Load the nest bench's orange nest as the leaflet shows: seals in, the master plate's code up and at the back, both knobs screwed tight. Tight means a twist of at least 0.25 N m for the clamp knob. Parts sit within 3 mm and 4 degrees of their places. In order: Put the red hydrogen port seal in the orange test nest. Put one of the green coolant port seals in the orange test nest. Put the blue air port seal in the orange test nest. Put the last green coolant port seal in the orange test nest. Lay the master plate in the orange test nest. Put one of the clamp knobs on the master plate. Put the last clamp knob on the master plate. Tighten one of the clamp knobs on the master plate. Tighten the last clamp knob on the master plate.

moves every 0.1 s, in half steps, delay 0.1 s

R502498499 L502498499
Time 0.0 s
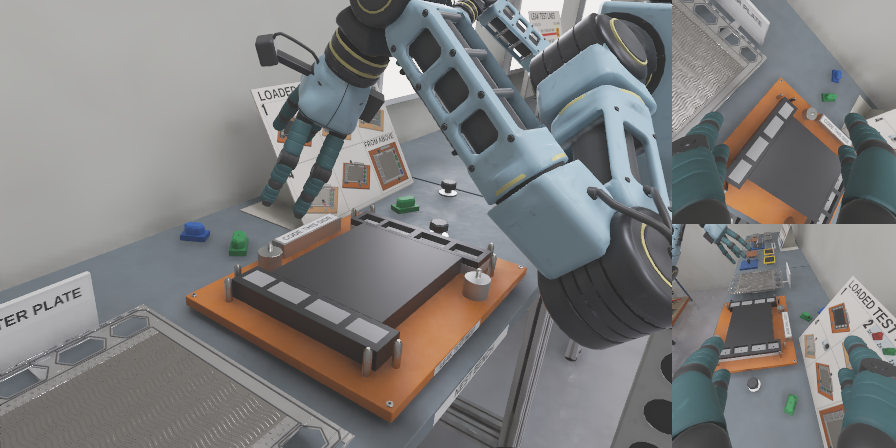C524 R547526524443550435427507568112t519434631i519566631m481566631r481434631e641543549 L490543394455583532500464593111t519566631i519434631m481434631r481566631e559548339

B498504497
B493514490
R503500497 B486528480
L501502489 B480541471
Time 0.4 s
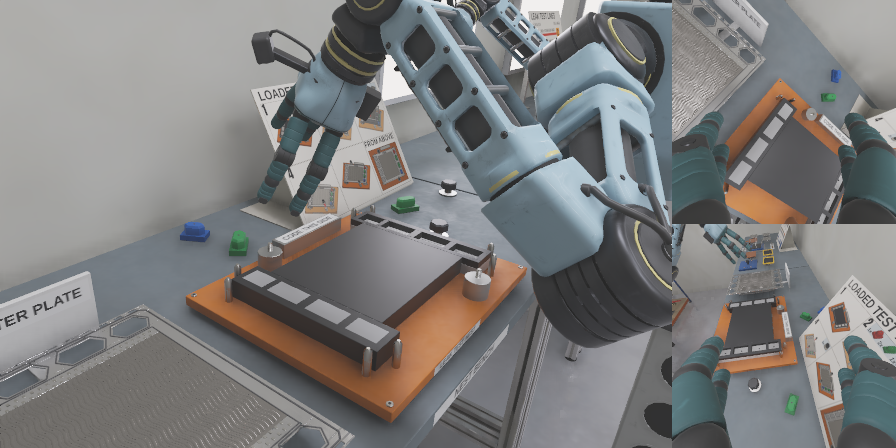C524 R549527523442549435429507570112t519434631i519566631m481566631r481434631e641543546 L488543394456584533501464593111t519566631i519434631m481434631r481566631e557548337

R498496484 B476550465
B475553463
B475552463
B478547466
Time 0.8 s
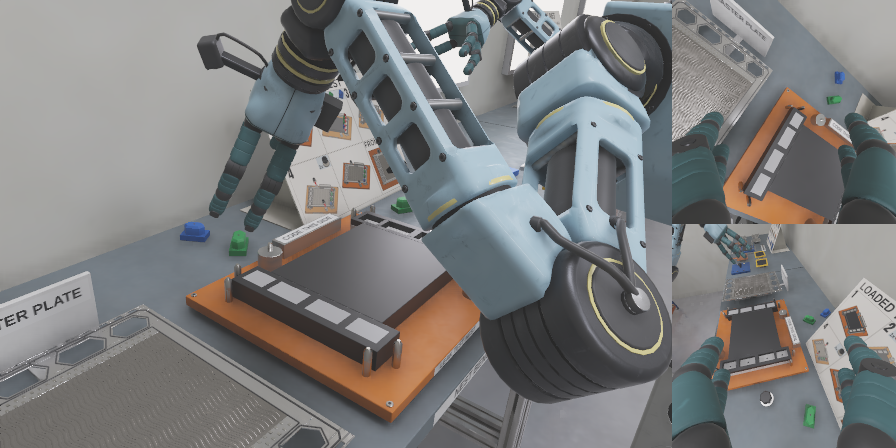C524 R551526506436550442436507577112t519434631i519566631m481566631r481434631e646543524 L478544383459583538511463592111t519566631i519434631m481434631r481566631e543548324

B482538473
B488526482
hold
hold
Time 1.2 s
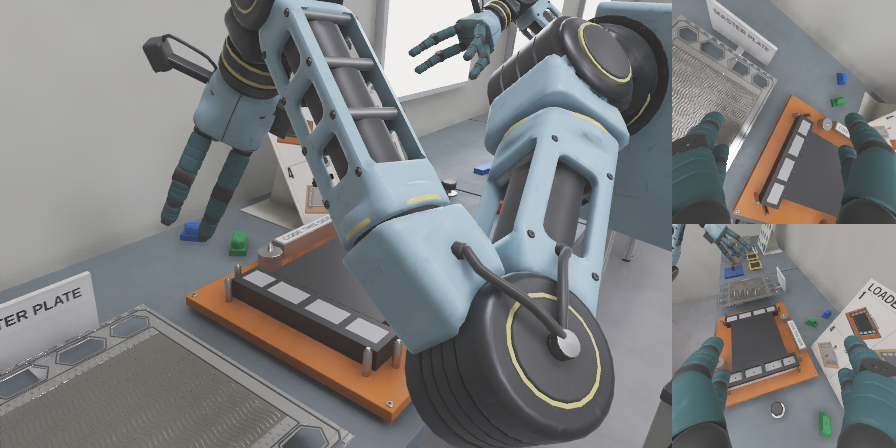C524 R551526496432550447442507581112t519434631i519566631m481566631r481434631e648543505 L470544379462583540517463592111t519566631i519434631m481434631r481566631e529547313

hold
hold
hold
hold
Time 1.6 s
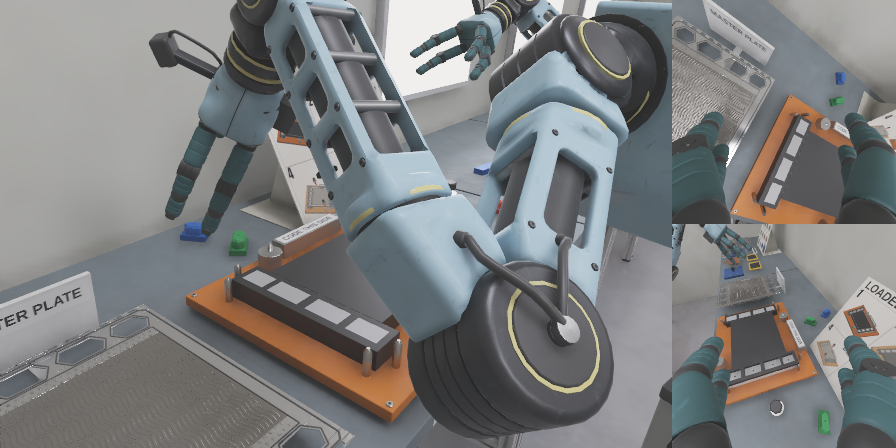C524 R552527498432550446442507581112t519434631i519566631m481566631r481434631e648543504 L471543381462584540517464592111t519566631i519434631m481434631r481566631e528548313

hold
hold
hold
hold
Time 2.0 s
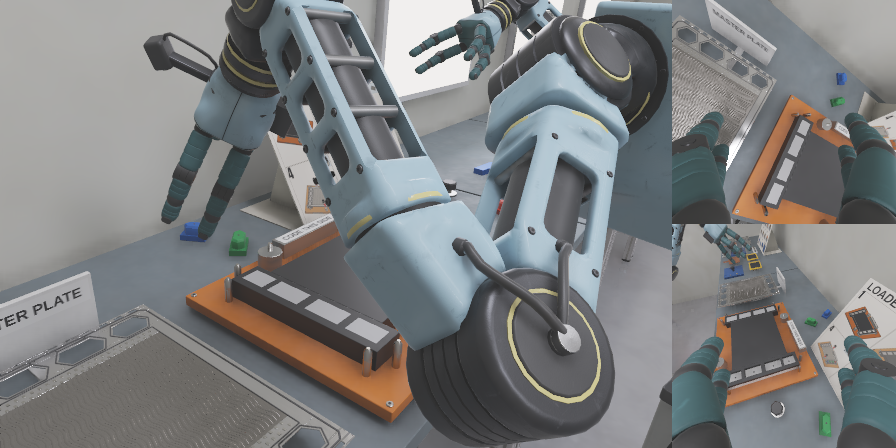C524 R552526497432550446441507581112t519434631i519566631m481566631r481434631e648543504 L470544380462583540517464592111t519566631i519434631m481434631r481566631e528548313

hold
hold
R519518506504502498500t500512500i500488500m500488500r500512500
R536538516506502494500
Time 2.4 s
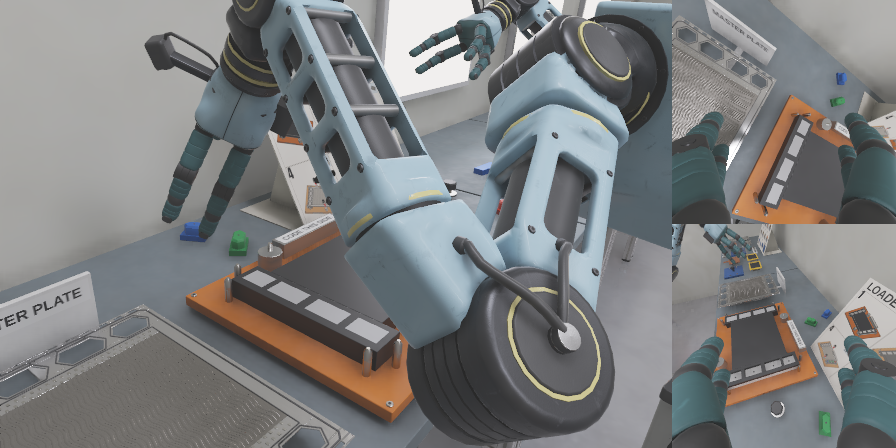C524 R552526497432550446442507581112t519435631i519565631m481565631r481435631e648543504 L470543380462583540517464592111t519566631i519434631m481434631r481566631e528548313

R558562527509504491500t500511500i500489500m500489500r500511500
R572576536510506490500t500510499i500490499m500490499r500510499
R580586538511506487500t500511500i500490500m500490500r500510500
R586590540511506487500t500511500i500489500m500489500r500511500
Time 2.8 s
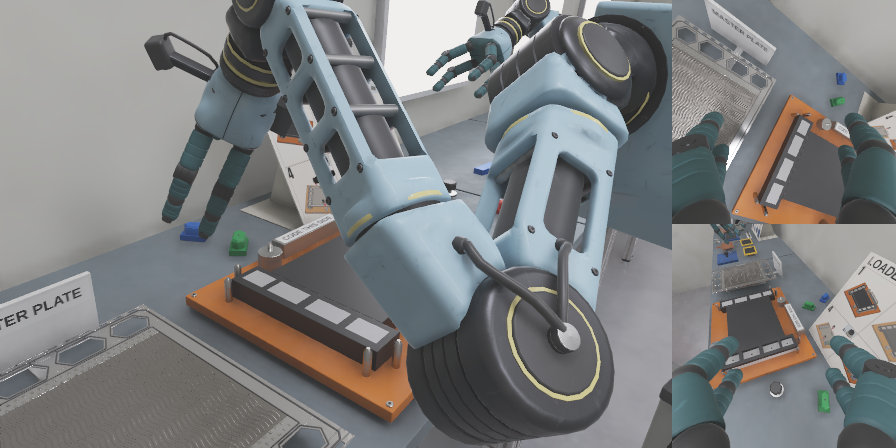C524 R561537502433555451444506583084t519451631i519550631m481550631r481450631e656545502 L471543380462583540517464592111t519566631i519434631m481434631r481566631e528548313

R586592540512506484500t500512500i500489500m500489500r500511500
R586592540513506486500t500511500i500489500m500489500r500511500
R586594540513506486500t500511500i500489500m500489500r500511500
R586594540513506486500t500505500i500490500m500490500r500510500
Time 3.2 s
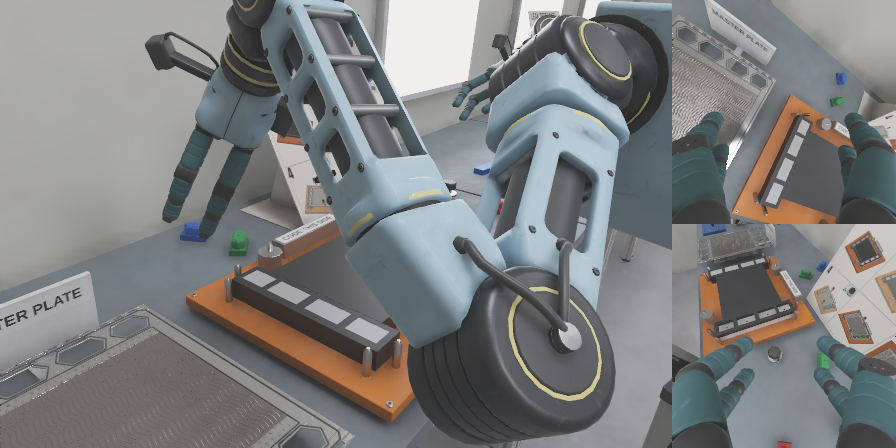C524 R575552509435563457448504585057t519465631i519538631m481538631r481462631e671545498 L471543380462583540517464592111t519566631i519434631m481434631r481566631e528548313

R586594540514508483500t500504500i500495500m500495500r500505500
R584594541514508483500t500501500i500499500m500499500r500501500
R580596538512506484500t500506499i500493499m500493499r500507499
R574600535511506487500t500501500i500499500m500499500r500501500
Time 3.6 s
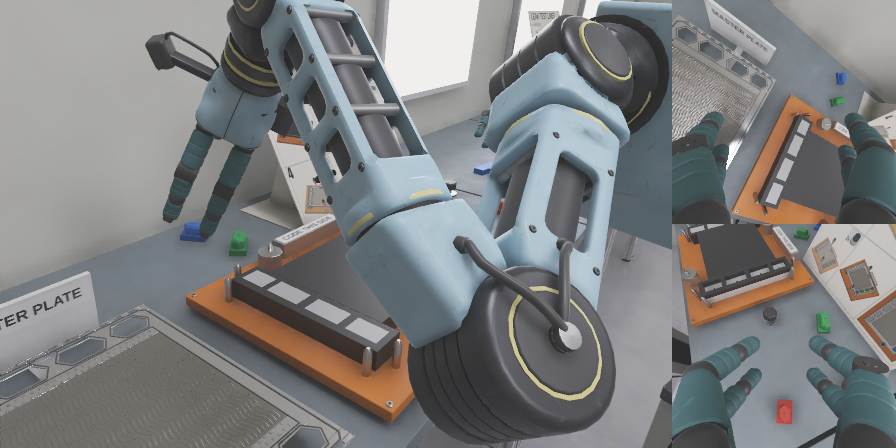C524 R589569516439571465452502588046t519470631i519532632m481532632r481468632e683542492 L471543380462583540517464592111t519566631i519434631m481434631r481566631e528548313

R558602527510504490500t500505499i500493498m500493498r500507498
R542600518507504492500t500498500i500501500m500501500r500499500
R525586509i500501500m500501500r500499500
R513568502
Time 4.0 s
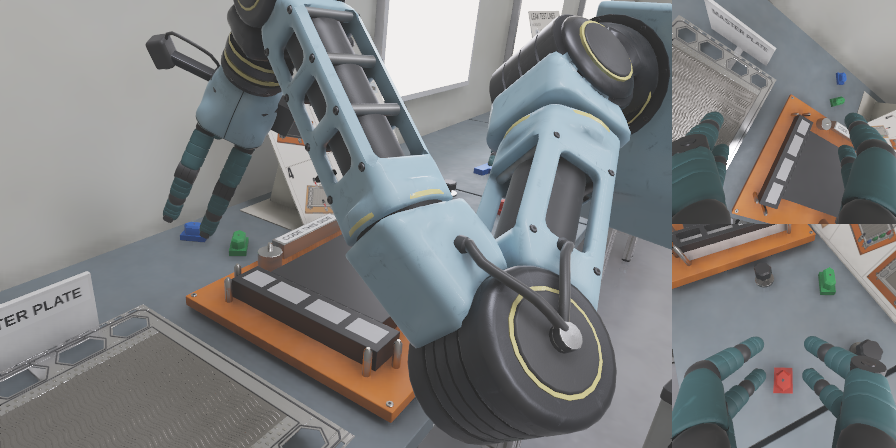C524 R598586521442576470454500589039t519473631i519528631m481528631r481473631e688541488 L471543380462583540517464592111t519566631i519434631m481434631r481566631e528548313

R504540500t500499500
R502518499502500499500
hold
hold
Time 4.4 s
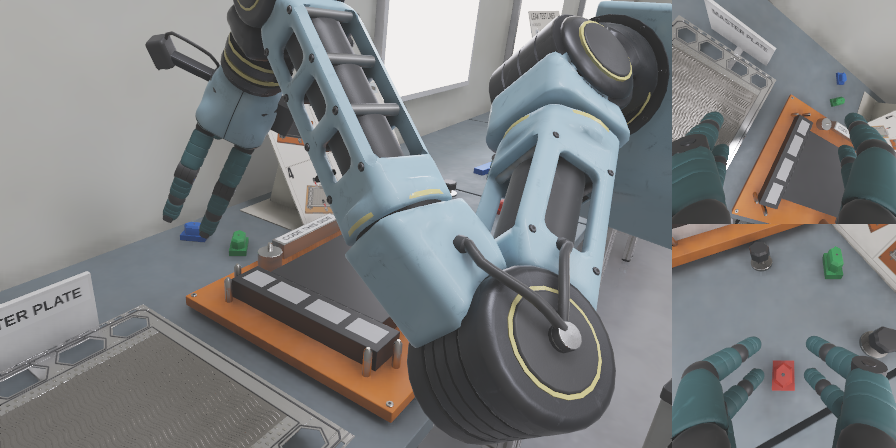C524 R599593521443576470454500589042t519471631i519529631m481529631r481471631e688544487 L471543380462583540517464592111t519566631i519434631m481434631r481566631e528548313

hold
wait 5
R501514497t500502500i500496500m500496500r500504500
R500532496500502500500t500509498i500486497m500486497r500514497
R499542494t500504500i500494499m500494499r500506499
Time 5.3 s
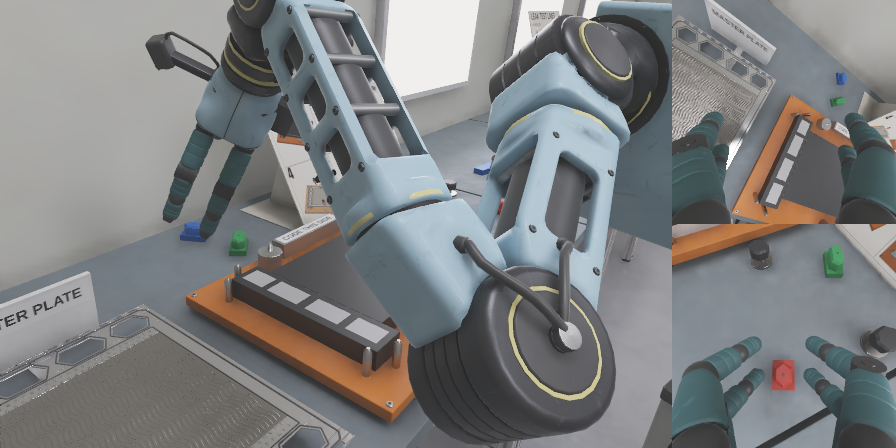C524 R599594521443577471454500589039t519472631i519527631m481527631r481473631e688544487 L471543380462583540517464592111t519566631i519434631m481434631r481566631e528548313

R500538496t500510498i500485496m500485496r500515496
R501526497t500497501i500505501m500505501r500495501
Ri500507502m500507502r500493502
Rm500510502r500490502
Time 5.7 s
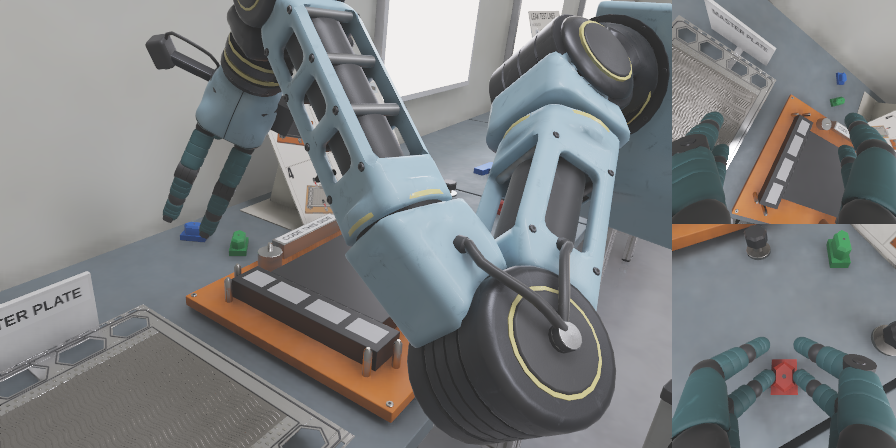C524 R599599521443577471455500589025t519478630i519519629m481519629r481481629e687547486 L471543380462583540517464592111t519566631i519434631m481434631r481566631e528548313

Rm500505501r500495501
hold
hold
Rt500511500i500488500m500488500r500512500
R501500497
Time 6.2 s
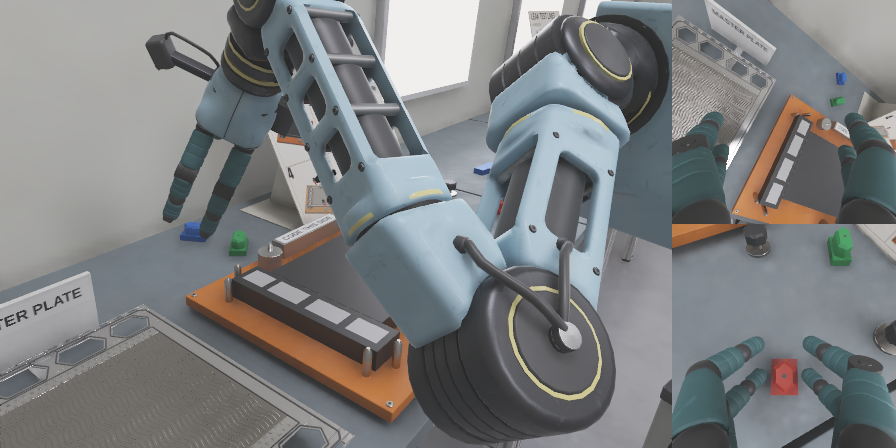C524 R599600521443577471455500589035t519474631i519526631m481526631r481474631e687547486 L471543380462583540517464592111t519566631i519434631m481434631r481566631e528548313

Rt500511500i500489500m500488500r500512500
R502498499t500502499i500495498m500496498r500504498
Rt500503498i500493496m500492496r500508496
R500494500500502500500t500504497i500491495m500487494r500512494
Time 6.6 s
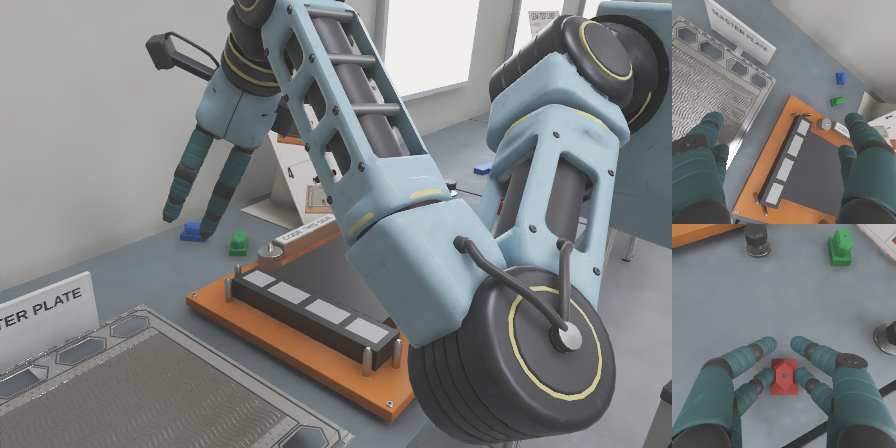C524 R599600520443577471455500589012t519485630i519513630m481518631r481482631e687547486 L471543380462583540517464592111t519566631i519434631m481434631r481566631e528548313

R499480498500504500500r500512495
R501460497500508500500m500488496r500512496
R503432496501514502500t500501500i500498500e530446504
R500410496501524502500
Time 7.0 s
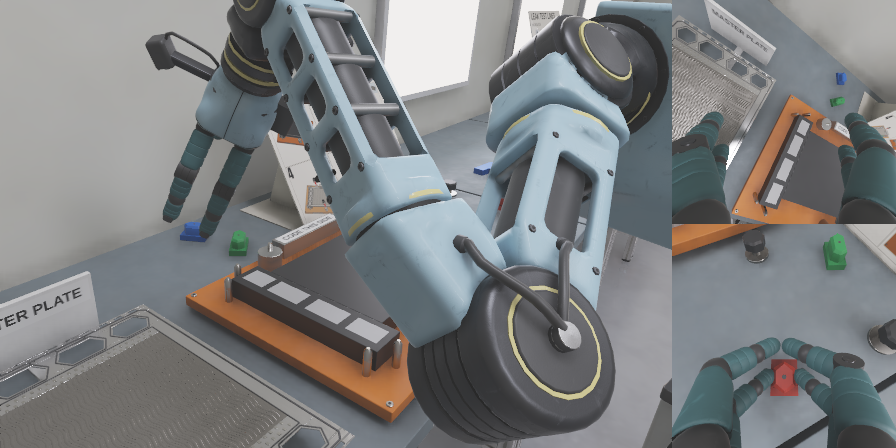C524 R598596521442577473458500591000t519489628i519506626m481517630r481483630e688545486 L471543380462583540517464592111t519566631i519434631m481434631r481566631e528548313

R483402486500532500500
R462406473500538500500
R435432456498540501500
R412460443498540501500
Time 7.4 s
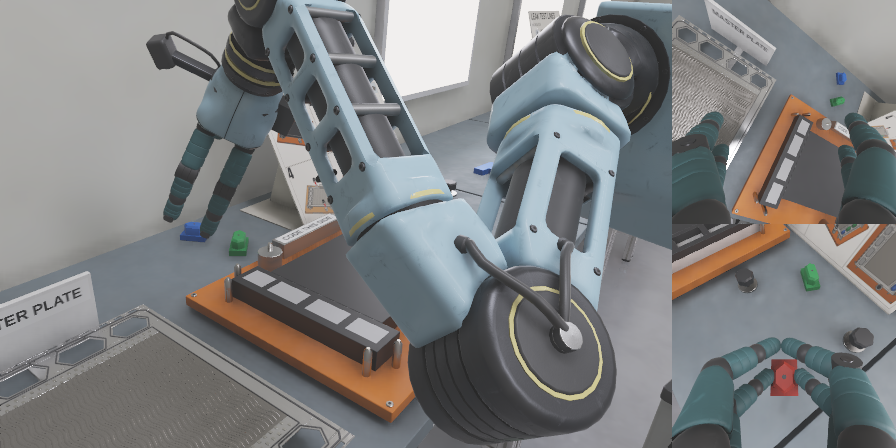C524 R595581519438577485475500597000t519489628i519505627m481517630r481483630e694533487 L471543380462583540517464592111t519566631i519434631m481434631r481566631e528548313

R394484435499540503500
R386492433499540503500
R383496432501540502500
R383496432501538502500
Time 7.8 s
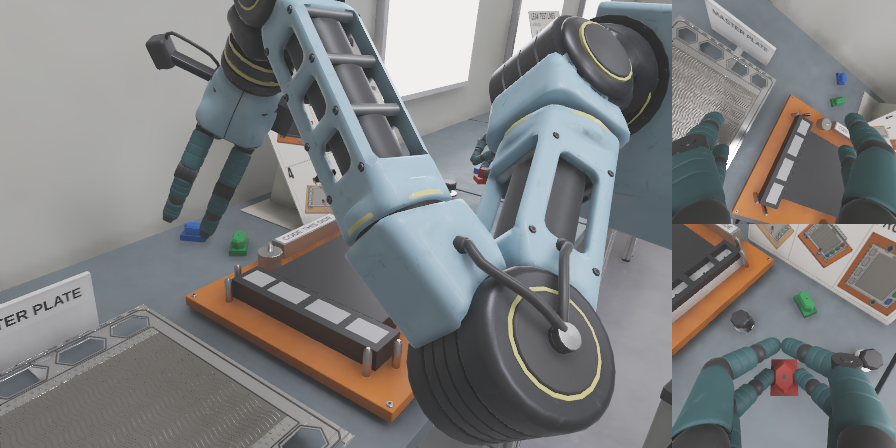C524 R578578509436577498498501600000t519489628i519505627m481517630r481483630e688540489 L471543380462583540517464592111t519566631i519434631m481434631r481566631e528548313

R382496430501538502500
R384496429501538502500
R384496429501540502500
R384496429501540502500
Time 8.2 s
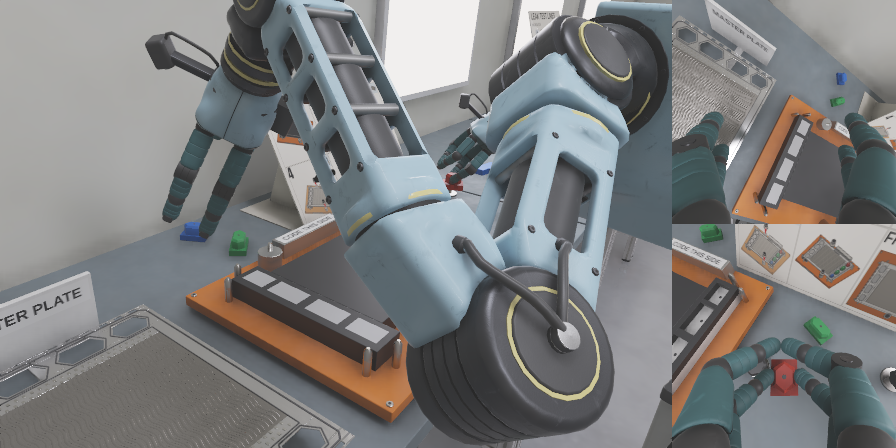C524 R559578498438577512520501598000t519489628i519505627m481517630r481483630e669557491 L471543380462583540517464592111t519566631i519434631m481434631r481566631e528548313

R384496429503540501500
R384496429503538501500
R385496428503538501500
R387498427503536501500e348508447
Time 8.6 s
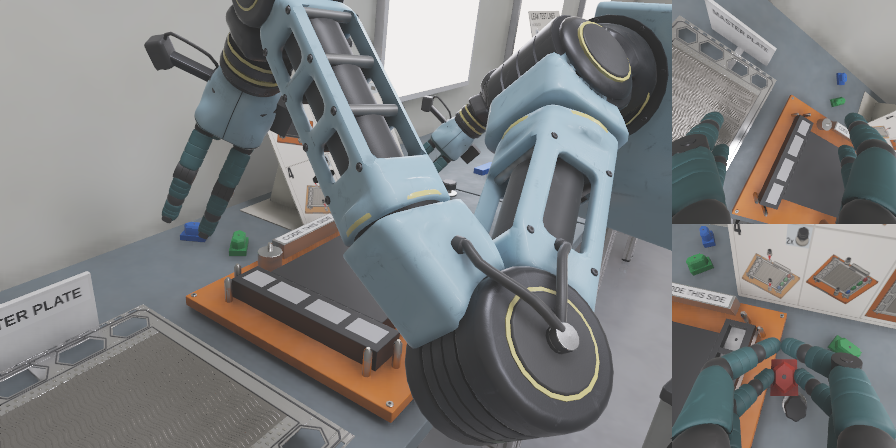C524 R539578488442577526541500591000t519489628i519505627m481517630r481483630e643567487 L470544380462583540517464592111t519566631i519434631m481434631r481566631e528548313

R397506433503534501500e367498445
R411514442501530502500e391492448
R441528459501520502500
R469536476
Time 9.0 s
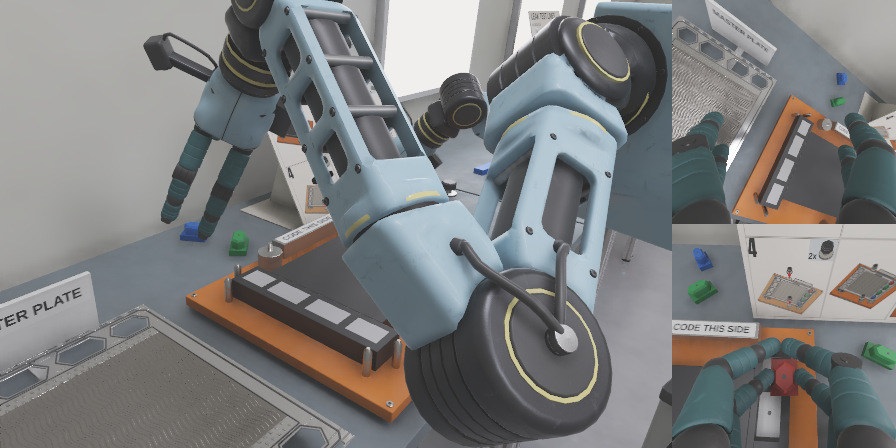C524 R522579478448577537558500581000t519489628i519505627m481517630r481483630e620568478 L470544380462583540517464592111t519566631i519434631m481434631r481566631e528548313

R490532490500504500500
hold
R502506499500500500500
hold
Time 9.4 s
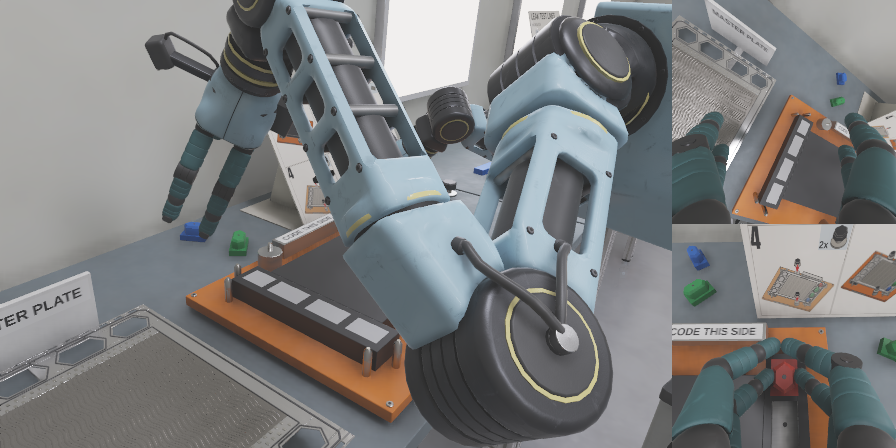C524 R520584476449577539561500579000t519489628i519505627m481517630r481483630e617568475 L471543380462583540517464592111t519566631i519434631m481434631r481566631e528548313

hold
hold
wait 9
R504502498
R504506498
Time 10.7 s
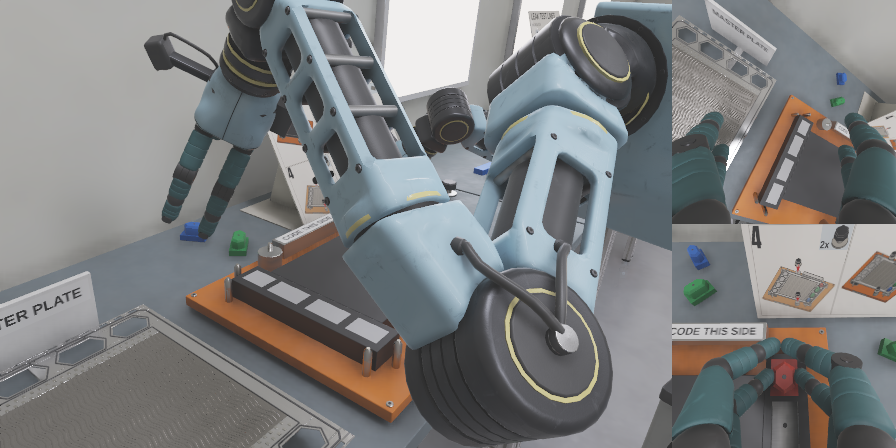C524 R519584476449577539561500579000t519489628i519505627m481517630r481483630e617568475 L470544380462583540517464592111t519566631i519434631m481434631r481566631e528548313

R504510500
R503512501
R503514501
R503514501
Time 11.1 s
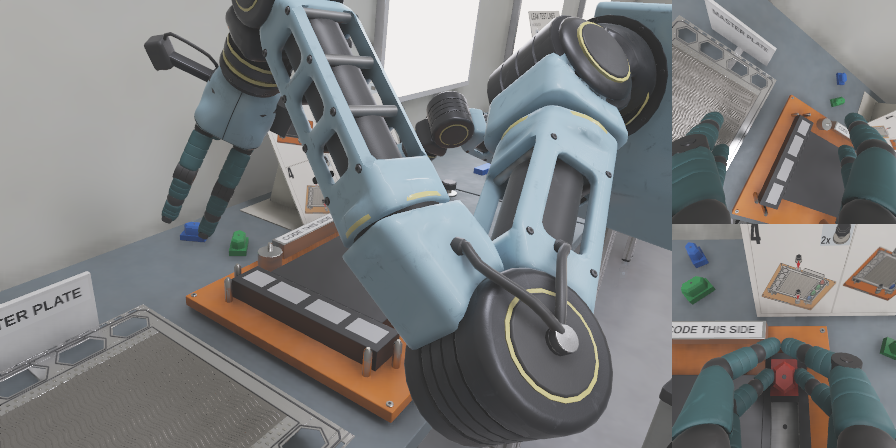C524 R520586476449577539561500579000t519489628i519505627m481517630r481483630e617569475 L470544380462583540517464592111t519566631i519434631m481434631r481566631e528548313

R504514500
R504514500
R502512499
R502512499
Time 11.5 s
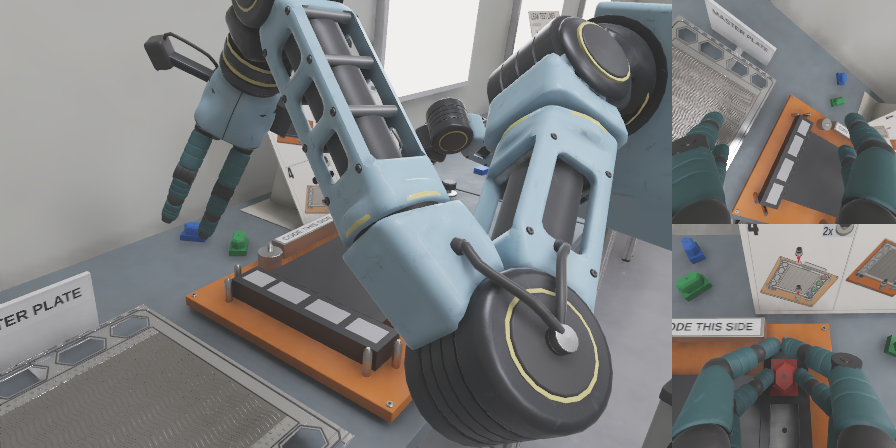C524 R520588476449577539561500579000t519489628i519505627m481517630r481483630e618569474 L470544380462583540517464592111t519566631i519434631m481434631r481566631e528548313

hold
hold
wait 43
Rt500498501i500502501m500490497r500509497
R503496501t500492502i500511503m500499499r500501499
